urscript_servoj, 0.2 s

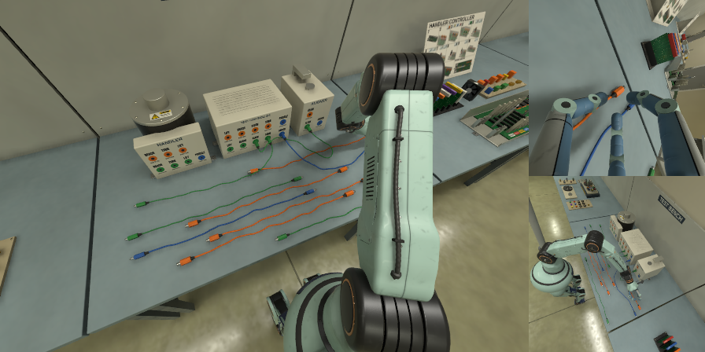R joints 31 47 90 80 -34 16, 501 -489 65, 19 -80 -57, -78 -47 41, 32, tips 0 -24 146, 21 12 147, -20 12 147. Torso joints 280. Base. Head -22 55. Camera 39 183 669, 53 -22 -82, -38 -93 0
servoj([0.5384, 0.8250, 1.5718, 1.3989, -0.5947, 0.2837])
rq_move(198)
set_thumb([0.000, -0.024, 0.146])
set_index([0.021, 0.012, 0.147])
set_middle([-0.020, 0.012, 0.147])
set_torso([0.280])
set_base([0.000, 0.000, 0.0000])
set_head([-0.3849, 0.9613])

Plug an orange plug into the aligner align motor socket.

servoj([0.5567, 0.9355, 1.3936, 1.5981, -0.6601, 0.1467])
set_thumb([0.000, -0.023, 0.146])
set_middle([-0.020, 0.012, 0.146])
set_base([0.000, 0.000, -0.0001])
